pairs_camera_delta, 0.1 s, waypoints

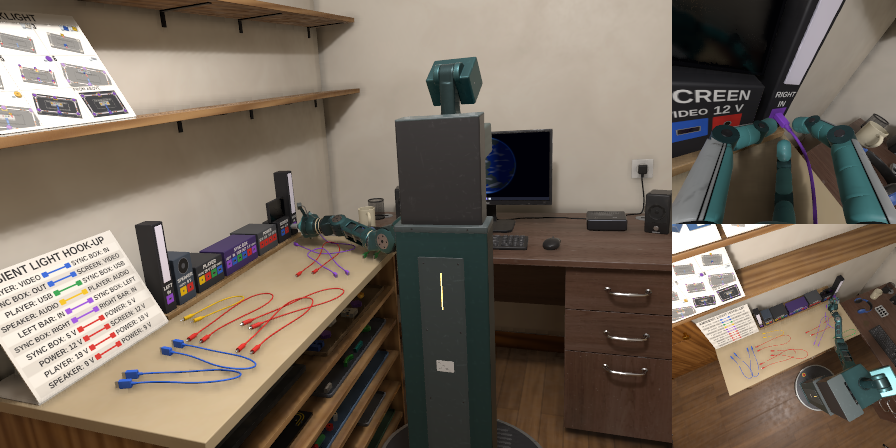R -139 5 2244, -38 -2 92, 92 -6 38, 23, tips 0 -19 153, 18 10 153, -18 10 153. Base. Camera 1426, -9 -96 -25

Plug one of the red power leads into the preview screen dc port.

position x=+1 y=-8 z=-2 rotation rx=+1.2 ry=-1.9 rz=+2.7 grip=-2 thumb thumb_x=+0 thumb_y=+0 thumb_z=+0 index index_x=-2 index_y=-1 index_z=-1 middle middle_x=+2 middle_y=-1 middle_z=-1 | base forward=+0 left=+0 turn_left=-0.1
